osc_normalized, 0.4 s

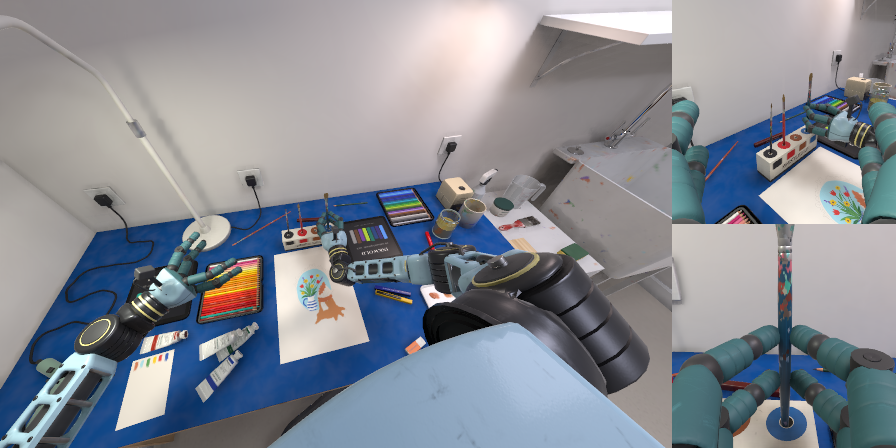R 583 -326 127, 94 -34 4, -35 -94 2, 5, tips 19 -10 131, 19 11 131, -19 11 131, -19 -10 131. L 521 25 275, 38 -93 0, -93 -38 0, 112, tips 19 66 131, 19 -66 131, -19 -66 131, -19 66 131. Base. Head -34 49. Camera 118 -44 720, 54 -37 -75, -56 -83 0

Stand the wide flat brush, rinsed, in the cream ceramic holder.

[0.000, 0.000, -0.065, 0.000, 0.000, 0.000, 1.00, 0.000, 0.000, 0.000, 0.000, 0.000, 0.000, 0.000, 0.000, 0.000, 0.000, 0.000, 0.000, 0.000, 0.000, 0.000, 0.000, 0.000, 0.000, -1.00, 0.000, 0.000, 0.000, 0.000, 0.000, 0.000, 0.000, 0.000, 0.000, 0.000, 0.000, 0.000, 0.000, 0.000, 0.000, 0.000, 0.000]
